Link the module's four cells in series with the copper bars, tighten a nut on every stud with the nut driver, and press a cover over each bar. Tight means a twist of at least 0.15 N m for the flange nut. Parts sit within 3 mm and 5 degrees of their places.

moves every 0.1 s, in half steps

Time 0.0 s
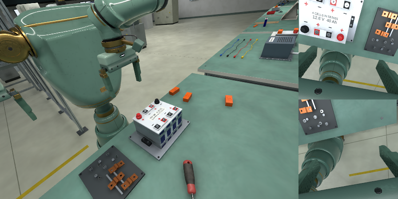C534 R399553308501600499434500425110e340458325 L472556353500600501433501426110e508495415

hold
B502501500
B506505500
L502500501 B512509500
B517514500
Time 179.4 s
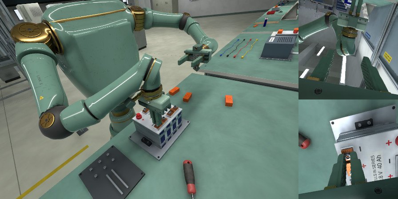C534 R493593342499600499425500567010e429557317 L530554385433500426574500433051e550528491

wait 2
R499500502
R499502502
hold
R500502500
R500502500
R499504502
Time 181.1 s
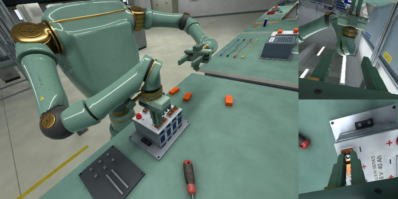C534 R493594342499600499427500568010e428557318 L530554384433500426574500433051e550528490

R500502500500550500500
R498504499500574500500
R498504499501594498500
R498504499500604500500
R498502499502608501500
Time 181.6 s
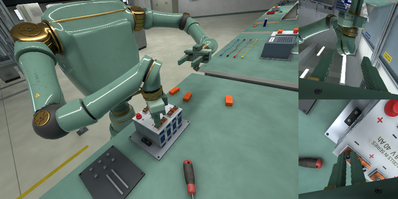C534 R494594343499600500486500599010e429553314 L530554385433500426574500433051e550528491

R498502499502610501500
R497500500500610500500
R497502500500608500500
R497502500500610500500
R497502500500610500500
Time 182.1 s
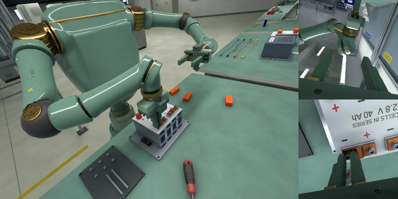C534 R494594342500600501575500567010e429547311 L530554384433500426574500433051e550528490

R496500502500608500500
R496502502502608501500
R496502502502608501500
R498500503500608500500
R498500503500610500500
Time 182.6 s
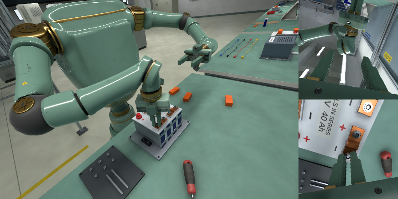C534 R494594342501600500597499475010e429541308 L530554384433500426574500433051e550528490

R498502503502610501500
R498502503503608500500
R498500503501608498500
R499500504500608500500
R499500504500608500500
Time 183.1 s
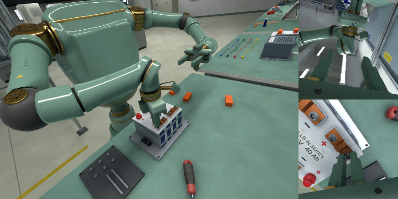C534 R494594341502600500533499406010e430535306 L530554384433500426574500433051e550528491

R500502503500608500500
R500502503501608498500
R500500503501608498500
R500500503502610501500
R500500503502602501500
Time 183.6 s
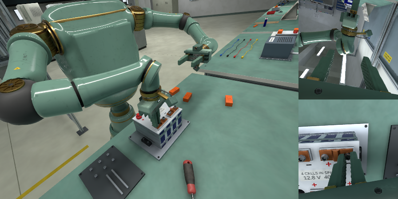C534 R493594341501600499440499420010e432530305 L530554385433500426574500433051e550528491

R502502501500588500500
R502502501498570499500
R500500500501554498500
R500500500501534498500
R500500500500516500500
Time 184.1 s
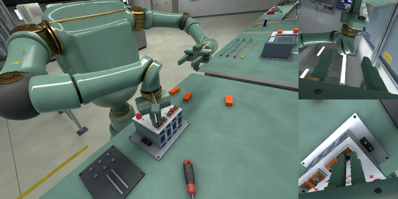C534 R493594342500600499406500467010e433527305 L530554385433500426574500433051e550528491

hold
hold
R500500500500500500520
hold
hold
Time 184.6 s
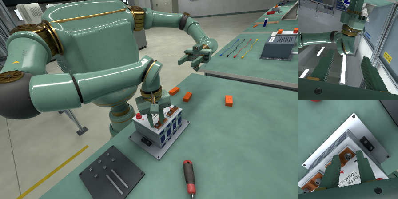C534 R493594342500600499405500469029e433527305 L530554385433500426574500433051e550528491

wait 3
R500498500
R500492500
R500486500
R499478502
R499472502
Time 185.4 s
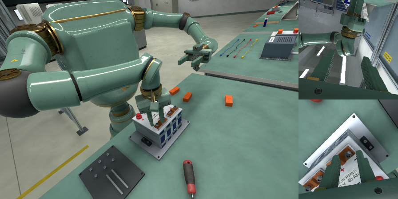C534 R493592342500600499405500469030e433525304 L530554385433500426574500433051e550528491

R497468500
R497470500
R500470500
R500470500
R499476502
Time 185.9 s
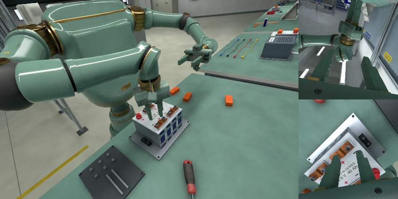C534 R493584342500600499405500469030e433520304 L530554385433500426574500433051e550528491

R499484502
R499492502
hold
hold
R501500496500492500500
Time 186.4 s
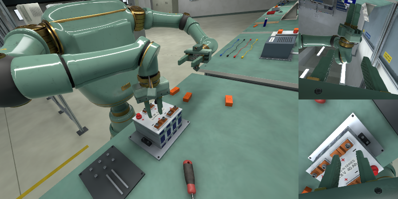C534 R493582342500600499405500469030e433518303 L530554385433500426574500433051e550528490

R504500491500482500505
R506502485500472500500
R507504480500466500500
R508506479500464500500
R508506479500464500500
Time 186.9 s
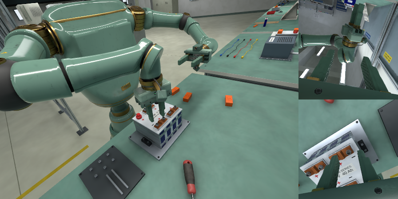C534 R495582338500600499416500446035e432520303 L530554385433500426574500433051e550528491

R508504479498464499500
R508502479498462499500
R508504479500462500500
R508504479500462500500
R508504479500464500500
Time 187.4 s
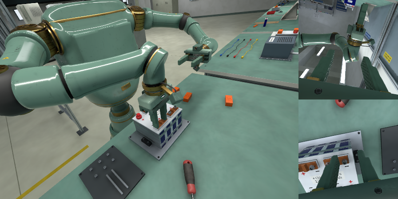C534 R497584332501600499439500421035e431523303 L530554385433501426574500433051e550528491

R508504479500464500504e496520502
R508504479500462500500
R506504477500462500500
R507502476498464499500
R509504477498464499500
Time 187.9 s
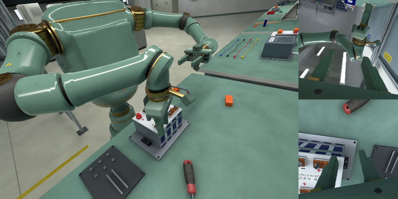C534 R500585326501600499468500405039e431527304 L530554385433501426574500433051e550528491

R509504480500464500500
R509504480500462500500
R509502480498462499500
R508504479498462499500
R505504479500464500500
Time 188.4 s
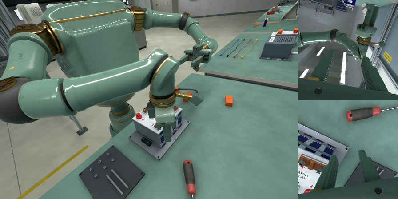C534 R503586321501600500502499400039e431530305 L530554385433500426574500433051e550528491

R506504477500464500504
R508504479498464499500
R508506479500462497500
R508510479498462496497
R508512479498464496500
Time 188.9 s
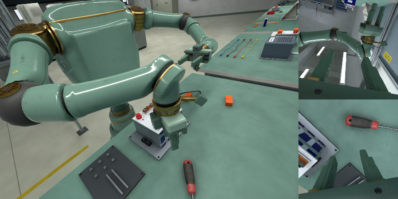C534 R505588315503600500535499406040e432533306 L530554385433500426574500433051e550528491

R508512479496464495500
R506514477496464495500
R507514476496464495500
R508514479496462495500
R509512480497462493500
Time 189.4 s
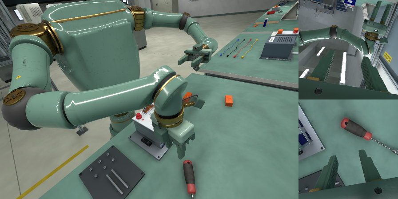C534 R507592309507600499564495423040e431536307 L530554385433501426574500433051e550528491

R509512480499464494500
R509514480498464496500
R509512480496464495500
R509512480496464495500
R508512481497462493500
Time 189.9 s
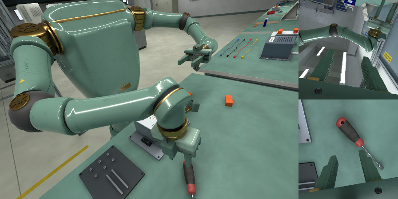C534 R510595304511599500585491448040e431539308 L530554385433500426574500433051e550528491

R508512481497462493500
R508514479496464495500
R509514477496464495500
R508516479496464495500
R509526484498466496500
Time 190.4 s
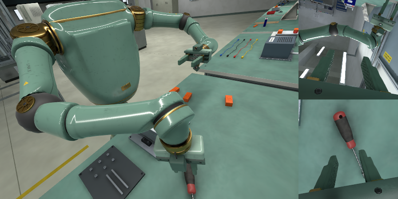C534 R512599299515599503597486479040e432542309 L530554385433500426574500433051e550528491

R510536490498472496500
R509550494500484497500
R507560497
R507552500
R506536502498500499500
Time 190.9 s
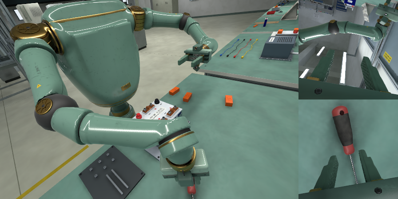C534 R514612297516599505599484493040e436546314 L530554384433501426574500433051e550528491

hold
R502504501
hold
R500500500
hold
R500504500
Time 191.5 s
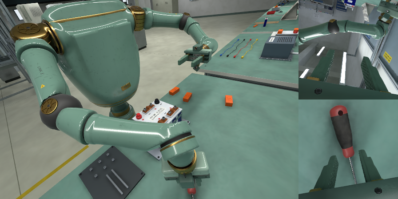C534 R515614297516599504598484493040e437547316 L530554385433500426574500433051e550528491

R502510501
R503518502
R503522502500502500503
R503524502
R503524502500500500497
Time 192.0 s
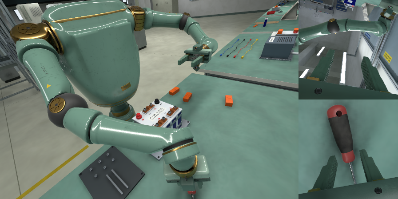C534 R516619298516599504598484492043e440548318 L530554385433500426574500433051e550528491

R503524502
R503524502
R503518500
R503512500
hold
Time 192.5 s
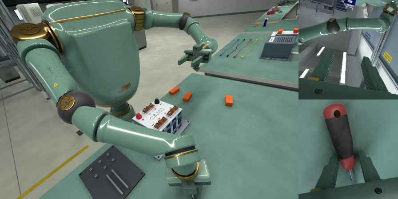C534 R517624298516599505598484492038e443549322 L530554385433500426574500433051e550528491

hold
hold
R499500502498500499496
hold
R498500499500500500496
hold
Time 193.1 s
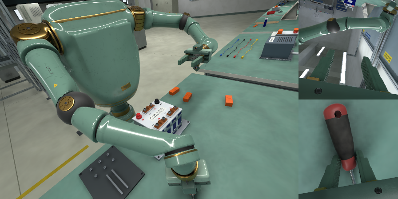C534 R517625298517599504598484492030e443550322 L530554385433500426574500433051e550528491

R500498500500500500496
hold
R499498502500500500496
hold
hold
hold
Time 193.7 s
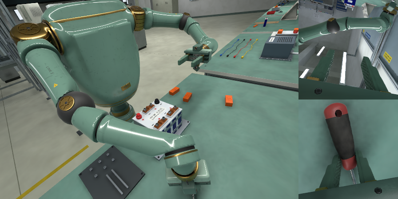C534 R517624298516599504598484492028e443550322 L530554385433500426574500433051e550528491

R500498500500500500490
hold
hold
hold
R500488500e501494506 L499490502e495504504
R501474498e504484512 L499476502e488504506
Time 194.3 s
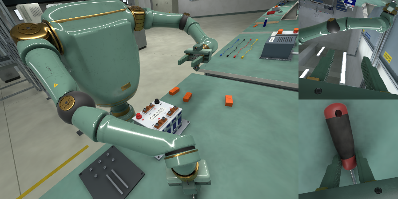C534 R517624298516599504598484492027e443549322 L530554384433501426574500433051e550528491

R500458500498500499500e503470517 L499460502e484496508
R499448502e503460517 L497450500e484488508
R497442500e501456516 L497444500e485480507
R499448502e506454516 L497448500e488476504
R500452500e508452516 L500452500e489474502
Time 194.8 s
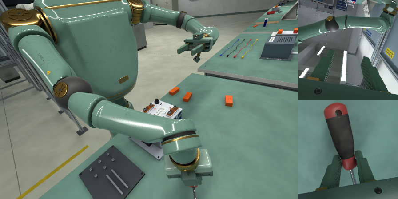C534 R517611298517598504598483492027e444539326 L529541385433501426574500433051e546524493

R500456500e511452515 L500454500e490476500
R499458502e511452515 L500458500e490476500
R499456502e510450514 L499456502e490474500
R500454500e511448515 L499456502e490474500
R498456499e513448516 L497458500e488478499
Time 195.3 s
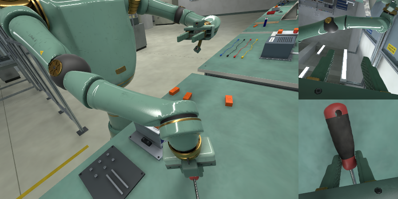C534 R517599298517598504598483492027e446526330 L530529385433501426574500433051e543518493

R497462500e521440519 L500464500e487482498
R499474502e533430523 L500474500e485488497
L500488500
R500496500499500502500 Le494508498
R500500497e506496502
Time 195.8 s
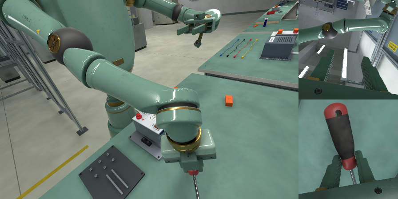C534 R517595298516599504598484492027e452514334 L530524385433501426574500433051e541516492

hold
hold
R498486510503504500500 L496496499505498503500
R492476521507508497500 L493496495514496508500
R483466532511510498500 L490496490521492512500
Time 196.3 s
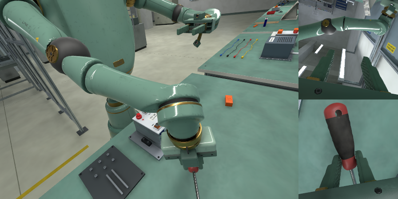C534 R517592300517598505598484489027e446521333 L529524384434502425575505434051e541515492

R478458541514512498500 L486496488526490516500
R478454548516514499500 L486498488529490518500
R478452548516516499500 L488498489530490516500
R481450548517514497500 L486498488530490516500
R481452548517514497500 L485498487528488515500
